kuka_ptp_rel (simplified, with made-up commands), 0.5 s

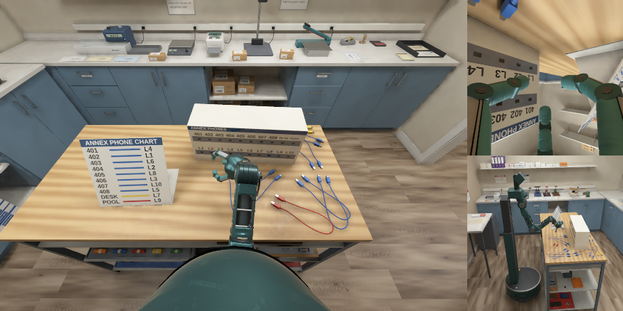R joints 7 12 117 7 -82 -99, 564 63 132, 52 67 -53, -52 74 42, 51, tips 0 -34 153, 29 17 152, -30 17 153. Torso joints 740. Base. Head 0 50. Camera 107 0 731, 64 0 -77, 0 -100 0

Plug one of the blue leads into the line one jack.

PTP_REL {A1 -9.78, A2 -1.98, A3 2.13, A4 -24.38, A5 -3.58, A6 15.86}
GRIP(51.3)
